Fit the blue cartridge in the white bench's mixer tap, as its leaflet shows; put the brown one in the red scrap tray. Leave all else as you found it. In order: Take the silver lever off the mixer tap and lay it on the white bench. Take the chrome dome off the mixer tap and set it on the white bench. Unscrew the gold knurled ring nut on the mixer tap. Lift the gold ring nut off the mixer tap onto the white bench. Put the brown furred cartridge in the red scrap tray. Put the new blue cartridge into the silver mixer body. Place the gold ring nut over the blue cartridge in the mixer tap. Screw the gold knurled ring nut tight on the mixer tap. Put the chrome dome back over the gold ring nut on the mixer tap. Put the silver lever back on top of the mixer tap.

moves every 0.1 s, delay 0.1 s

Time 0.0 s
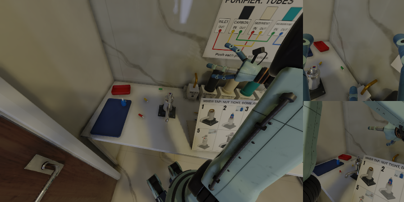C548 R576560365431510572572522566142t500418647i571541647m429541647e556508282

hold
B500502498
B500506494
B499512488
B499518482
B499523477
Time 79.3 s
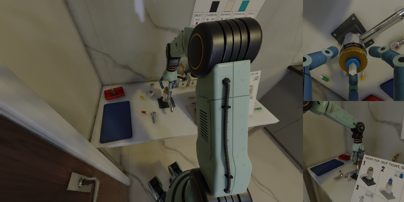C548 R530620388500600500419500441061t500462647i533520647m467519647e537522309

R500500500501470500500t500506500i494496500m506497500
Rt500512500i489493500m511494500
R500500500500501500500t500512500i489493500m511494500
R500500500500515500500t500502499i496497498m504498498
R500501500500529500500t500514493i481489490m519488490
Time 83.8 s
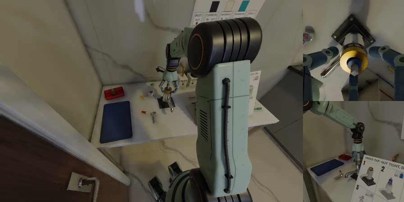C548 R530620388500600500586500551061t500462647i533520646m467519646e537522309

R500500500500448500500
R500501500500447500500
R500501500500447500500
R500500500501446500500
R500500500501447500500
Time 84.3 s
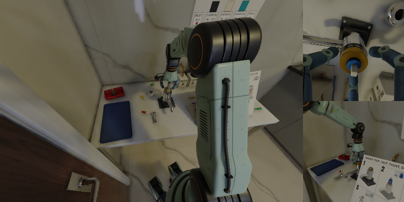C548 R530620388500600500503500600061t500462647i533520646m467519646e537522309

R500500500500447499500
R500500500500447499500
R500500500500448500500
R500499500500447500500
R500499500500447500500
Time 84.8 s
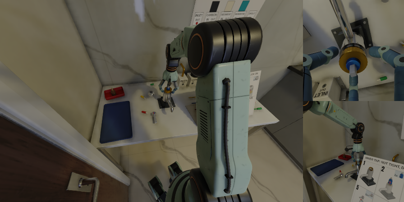C548 R530620388500600500416500555061t500462647i533520646m467519646e537522309

R500500500500447500500
R500501500500447499500
R500500500500448499500
R500500500500446500500
R500500500500449500500
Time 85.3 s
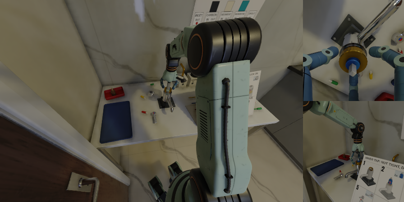C548 R530620388500600500409500458061t500462647i533520646m467519646e537522309

R500500500501459500500
R500500500501472500500t500506500i496497500m505497500
R500500500500486500500t500512500i490494500m510494500
R500500500500500500500t500512500m510494500
R500500500500516500500t500504500i490494500m509494500
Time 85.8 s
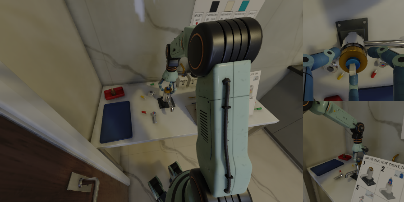C548 R530620388500600500454500411051t500467647i530517646m471517646e537522309

R500500499500529500500t500512495i486492494m514491494
R500501499500541500500t500526487i471484483m529482482
R500501500499551500500t500536480i461478471m540476470
R500500500499555501500i462479473m539477471
R500499500500556501500m538476472
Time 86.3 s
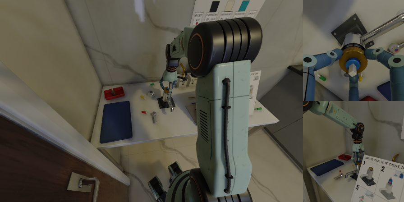C548 R530620388500600500412500453043t500470646i525515646m474516646e537522309

R500499500500555500500t500533482
R499499500500556500500
R499499500500556500500
R500499500500555500500
R500499500500555501500
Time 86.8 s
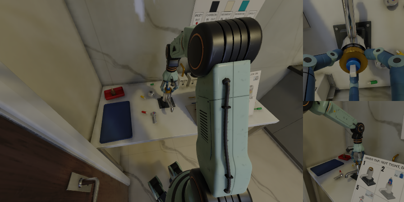C548 R530620388500600500416500555043t500471646i525515646m475516646e537522309

R500499500500556501500
R500499500500555500500m537474472
R500499500500556500500
R500499500500556501500
R500499500500555501500
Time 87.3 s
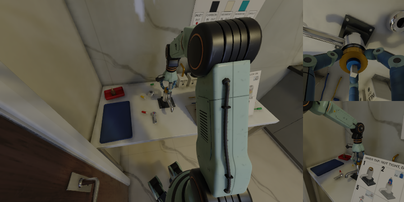C548 R530620388500600500507500600043t500471646i525515646m474516646e537522309

R500499500500556500500
R500499500500556500500
R500499499500556501500
R501499499500556501500
R500499499500555500500
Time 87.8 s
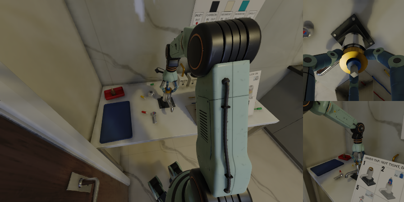C548 R530620388500600500591500542043t500471646i525515646m474516646e537522309

R500499499500556500500
R500499499500556500500
R500499499500553500500
R500499499500546500500
R500499499500535500500m537473471
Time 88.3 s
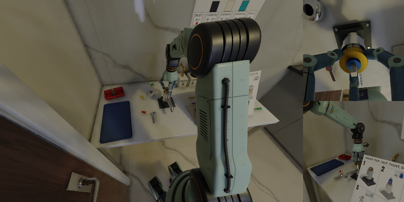C548 R530620388500600500582500443043t500471646i525515646m474516646e537522309

R500499499500520500500
hold
hold
hold
Rt500518493i479488490m521485489
R499499499500498500500t500499500i499500500m501500500
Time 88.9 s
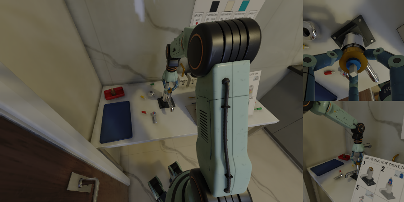C548 R530620388500600500558500419043t500471646i525515646m474515646e537522309

R499499499500492500500t500498500i502501500m498501500
R499500500500484500500t500497500i503502500m497502500
R500500500500469500500t500494500i506503500m494504500
R500500500500454500500t500493500i507503500
R500500500501448500500t500496500i505502500m496502500
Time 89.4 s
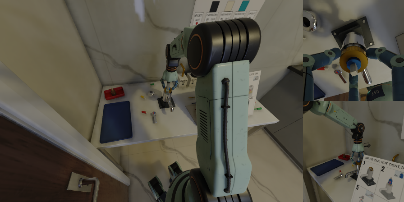C548 R530620388500600500578500438052t500466646i529518646m470517646e537522309

R500500500501447500500i502501500
R500500500500447500500
R500500500500447500500
R500500500500448500500
R500500500500447500500
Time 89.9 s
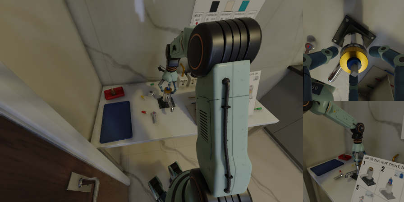C548 R530620388500600500595500532061t500461646i534520646m467519647e537522309

R500500500500446500500
R500500500500447500500
R500500500500446500500
R500500500500448499500
R500500500500448499500
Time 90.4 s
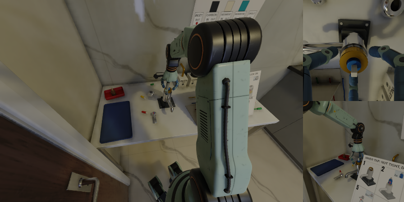C548 R530620388500600500521500598061t500461646i534520646m467519647e537522309

R500500500500447500500
R501500500500448500500
R500500500500447500500
R500500500500447500500
R500500500500447500500
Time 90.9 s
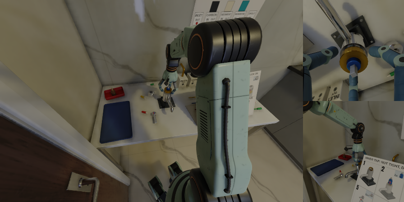C548 R530620388500600500429500571061t500461646i534520646m467519647e537522309

R500500500500446500500
R500500500500446500500
R500500500501447500500
R500500500501449500500
R500500500500459499500
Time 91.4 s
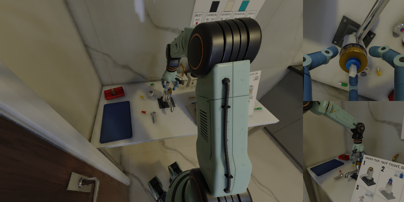C548 R530620388499600500403499477061t500461646i534520646m467519647e537522309

R500500500500471499500t500505500i495497500m505497500
R500500500500486500500t500511500i490494500m510494500
R500500500500501500500t500511500i490494500m510494500
R500500500500516500500t500511500i490494500m510495500
R500500500500528500500t500511496i486492494m515491493
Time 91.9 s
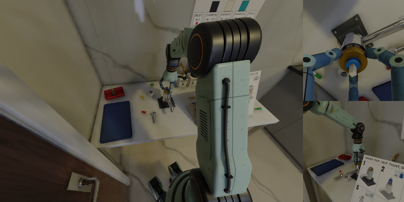C548 R530620388500600500421500438047t500469647i527516647m472516647e537522309

R500501500500541500500t500524489i471484483m530481482
R500501500500551500500t500528484i465481476m535478475
R500500500500554500500t500531483i463480474m537476473
R500500500500556501500t500532483i462479473m538475472
R500499500500556501500
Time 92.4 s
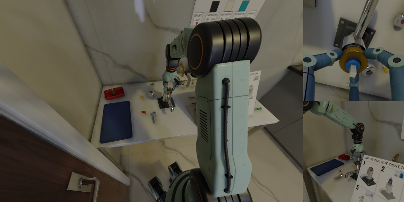C548 R530621388500600500401500513043t500470646i526514646m475516646e537522309

R500499500500555500500i462480473m537475472
R500499500500554500500
R500499500500555501500
R500499500500555501500
R500499500500555500500
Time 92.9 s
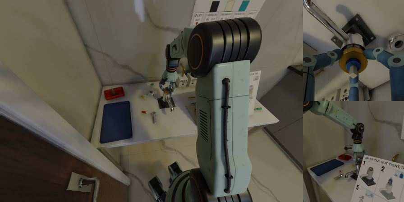C548 R530621388500600500463500593043t500471646i525514646m475516646e537522309

R500499500500555500500
R500499499500555501500
R501499499500555501500
R500499499500556500500
R500499499500556500500m537474472
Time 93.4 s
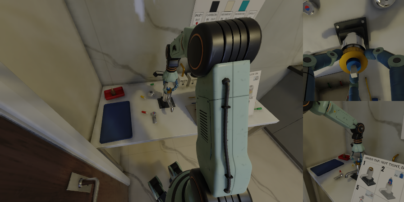C548 R530621388500600500562500579043t500471646i525514646m475516646e537522309

R500499499500556501500
R500499499500556501500
R500499499500553500500
R500499499500546500500
R500499499500536500500
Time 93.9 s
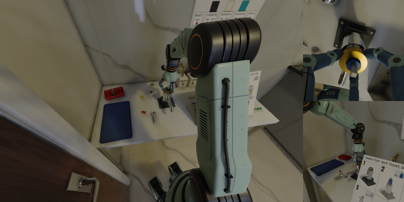C548 R530621388500600500599500486043t500470646i526514646m475516646e537522309

R500499499500527500500i460482473m535472472
R500499500500519500500
R500499500500511500500i458485473m533470473
hold
Rm532469473
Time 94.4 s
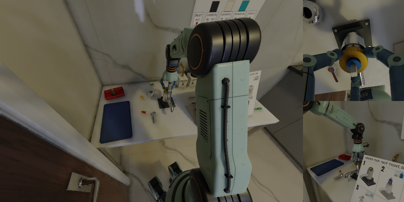C548 R530621388500600500583500445043t500470646i527512646m477518646e537522309

hold
Ri457486473m532468473
hold
hold
R500498500i458487473m532467472
